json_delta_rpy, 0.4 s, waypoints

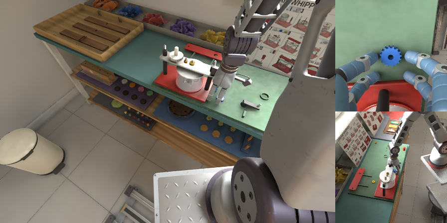R 698 -62 30, 0 0 -100, -81 59 0, 41, tips 18 -28 147, 18 29 147, -18 28 147, -18 -28 147. Head -5 56. Camera 301 184 534, 55 -5 -83, -9 -100 0

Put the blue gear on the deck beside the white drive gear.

{"arm": {"position": {"x": 0.2, "y": -0.2, "z": -0.5}, "rotation": {"roll": 0.0, "pitch": 0.2, "yaw": 0.3}, "grip": 0.13, "thumb": {"thumb_x": 0.0, "thumb_y": 8.3, "thumb_z": 0.0}, "index": {"index_x": 0.0, "index_y": -6.9, "index_z": 0.1}, "middle": {"middle_x": 0.0, "middle_y": -8.3, "middle_z": 0.0}, "ring": {"ring_x": 0.0, "ring_y": 8.1, "ring_z": 0.0}}}
